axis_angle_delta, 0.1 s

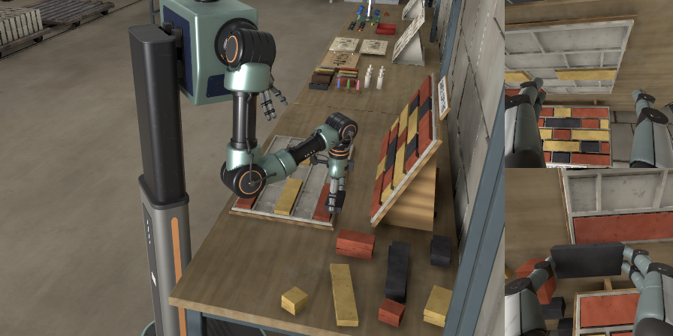R 345 -252 954, 2 3 -100, 66 75 4, 93, tips 0 -56 146, 12 54 147, -12 54 147. L 422 272 1033, 35 -40 -85, 74 67 0, 126, tips 0 75 145, 12 -74 147, -12 -74 147. Base. Camera -455 -1370 1791, 37 79 -48, 91 -42 0

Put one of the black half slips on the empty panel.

right position: 0.6 1.5 0.1; rotation: -0.04 -0.93 -0.37 0.1; gripper: 7.8; thumb: 0.0 2.6 -0.1; index: 0.0 -2.0 0.0; middle: 0.0 -2.0 0.0
left position: 0.0 0.0 0.0; rotation: -0.55 -0.79 -0.28 0.1
base: 0.0 0.0 0.0
